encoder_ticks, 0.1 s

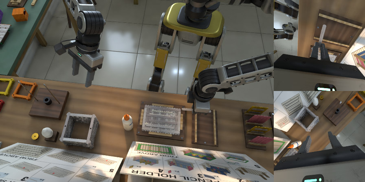R joints 114 55 -109 105 -102 82 -107, 510 -297 205, 38 -20 -90, -40 -92 4, 58. L joints 104 27 -122 103 -82 63 -7, 423 109 51, 0 0 -100, 97 23 0, 9. Torso joints 379. Base. Camera 809 28 807, -45 -19 -87, -34 94 -3
3342,2672,810,3243,892,2977,830,58,3235,2358,657,3217,1113,2760,1972,9,379,0,0,2048

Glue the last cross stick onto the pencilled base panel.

3341,2672,809,3243,892,2977,830,58,3214,2261,690,3128,1146,2779,1970,8,379,0,0,2048
